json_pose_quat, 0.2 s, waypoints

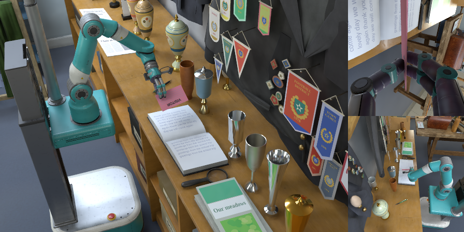R 388 -173 955, 8 -82 -56, 12 -55 82, 0, tips 0 -7 121, 10 4 122, -10 3 122. Camera 66 -1652 2079, 19 75 -63, 96 -28 -5
{"arm": {"position": [0.388, -0.173, 0.955], "rotation": [0.467, 0.881, 0.073, 0.005], "gripper": 0.000, "thumb": [0.000, -0.007, 0.121], "index": [0.010, 0.004, 0.122], "middle": [-0.010, 0.003, 0.122]}}

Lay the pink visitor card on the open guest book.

{"arm": {"position": [0.412, -0.274, 0.943], "rotation": [0.432, 0.902, -0.006, -0.022], "thumb": [0.000, -0.003, 0.118], "index": [0.010, 0.000, 0.120], "middle": [-0.010, -0.002, 0.120]}}
